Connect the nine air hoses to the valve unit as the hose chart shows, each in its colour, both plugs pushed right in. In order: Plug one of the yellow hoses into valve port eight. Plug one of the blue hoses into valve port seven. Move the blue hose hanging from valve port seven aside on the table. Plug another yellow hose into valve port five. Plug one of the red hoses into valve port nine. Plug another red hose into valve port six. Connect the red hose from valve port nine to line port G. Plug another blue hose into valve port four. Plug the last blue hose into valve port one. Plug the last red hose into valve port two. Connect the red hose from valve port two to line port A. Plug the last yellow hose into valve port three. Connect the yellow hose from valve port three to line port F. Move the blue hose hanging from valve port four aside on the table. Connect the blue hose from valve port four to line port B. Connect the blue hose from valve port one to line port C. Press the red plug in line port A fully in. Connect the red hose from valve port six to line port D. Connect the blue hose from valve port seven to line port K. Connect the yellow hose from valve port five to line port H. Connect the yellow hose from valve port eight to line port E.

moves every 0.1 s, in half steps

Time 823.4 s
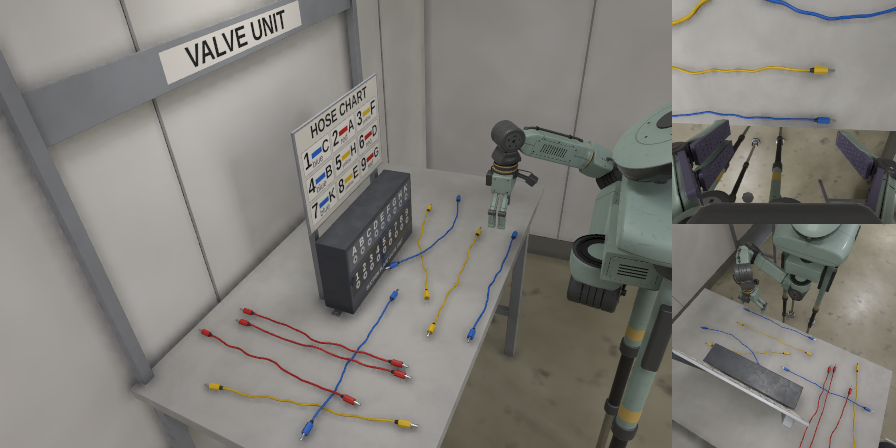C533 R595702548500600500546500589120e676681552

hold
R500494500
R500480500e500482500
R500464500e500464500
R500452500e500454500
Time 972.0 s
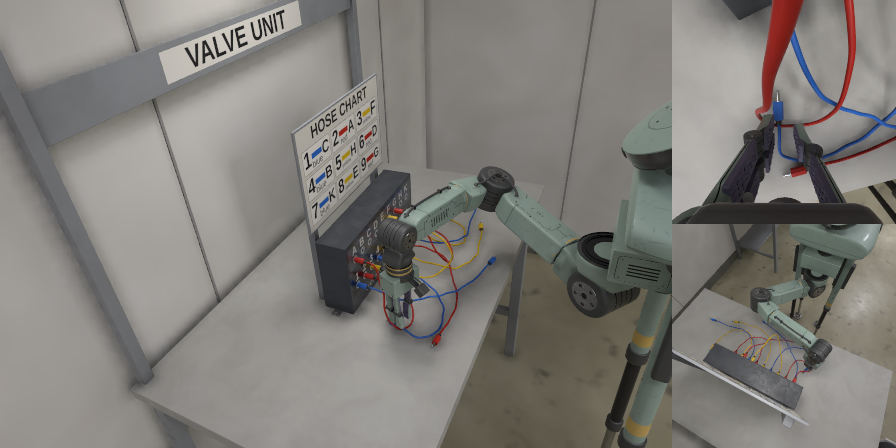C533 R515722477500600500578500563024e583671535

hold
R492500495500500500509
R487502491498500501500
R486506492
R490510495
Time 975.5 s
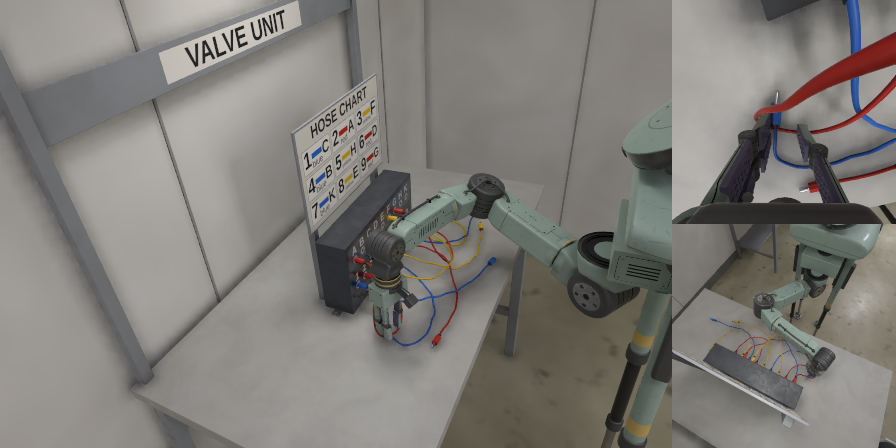C533 R507727474500600500575500566033e576674531

R492508495
R493510497
R493510500
R492510505
R493508504
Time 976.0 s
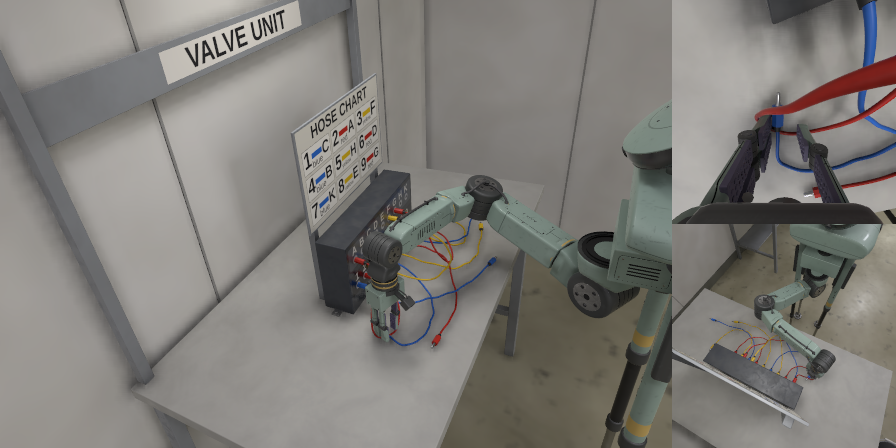C533 R505728474499600500575500566033e575675531

R497506502501500497500
hold
hold
hold
hold
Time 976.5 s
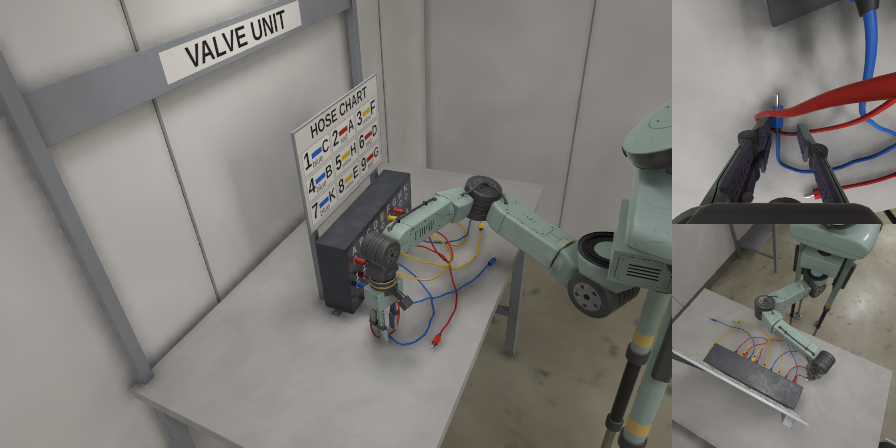C533 R505728474500600501575499566033e574675531

R495504503500498500497
R493504507500498500490
R493504507499500498490
R497504502499500498490
R498502501500500500490
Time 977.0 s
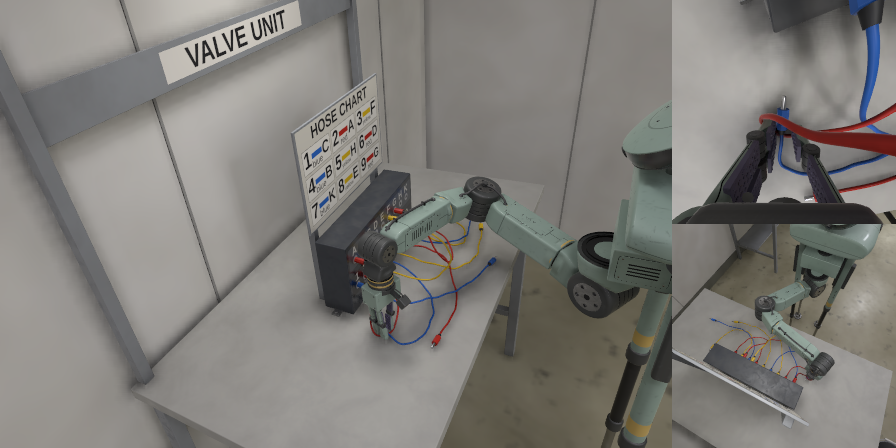C533 R504729475501600500575499566017e574675530

R500502500501500502490
R500502500501500502492
R500502500500500500493
R499502503500500500493
hold
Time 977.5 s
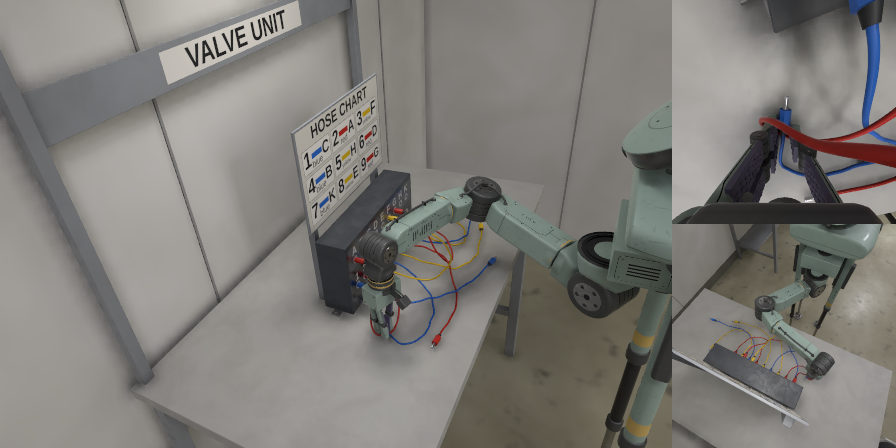C533 R504729475500600501575499566014e574675530

hold
R500502500
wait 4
R509488492
R519474486
R540462489
